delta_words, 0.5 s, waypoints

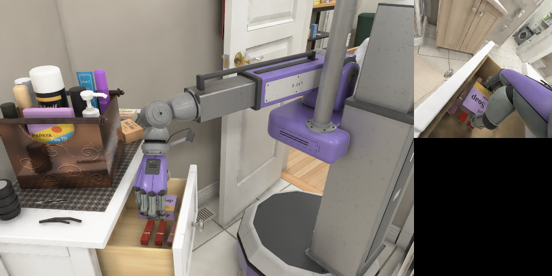R -113 518 572, 1 100 9, -4 9 -100, 56, tips 15 8 123, 22 79 123, 4 79 123, -13 79 120, -28 77 107. Camera 1245, 0 49 87, 100 0 0

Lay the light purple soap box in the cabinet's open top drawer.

R down 66 tipaway 0 close 15t498510498i500492500m500494499r500498500l500499501
